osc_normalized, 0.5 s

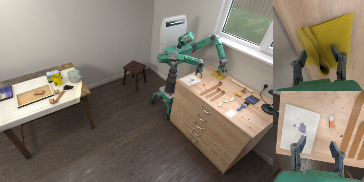R 499 -24 1042, -2 26 -97, 100 6 -1, 70. L 526 411 943, -1 26 -97, 3 -97 -26, 72. Base. Camera 1620 -1611 2310, -65 38 -66, 50 87 1

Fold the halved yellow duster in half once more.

[0.000, 0.000, 0.000, 0.000, 0.000, 0.000, -0.20, -0.058, -0.065, 0.301, 0.063, 0.000, 0.000, -0.34, 0.000, 0.000, 0.000]
